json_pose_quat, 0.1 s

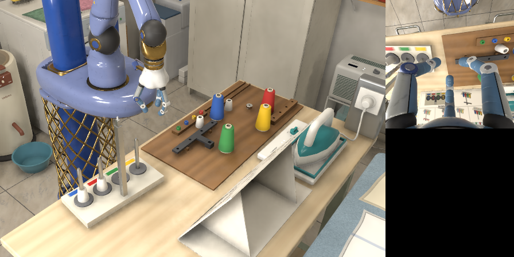R 394 -107 177, 0 -1 -100, 61 79 0, 42, tips 0 -28 146, 25 15 146, -25 14 146. Base. Camera 1142 -930 916, -47 65 -59, 79 61 4
{"arm": {"position": [0.394, -0.107, 0.177], "rotation": [0.001, 0.324, 0.946, -0.003], "gripper": 0.042, "thumb": [0.000, -0.028, 0.146], "index": [0.025, 0.015, 0.146], "middle": [-0.025, 0.014, 0.146]}, "base": [0.000, 0.000, 0.000]}

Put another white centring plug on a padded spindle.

{"arm": {"position": [0.404, -0.049, 0.173], "rotation": [-0.001, 0.323, 0.946, 0.001], "gripper": 0.041}}
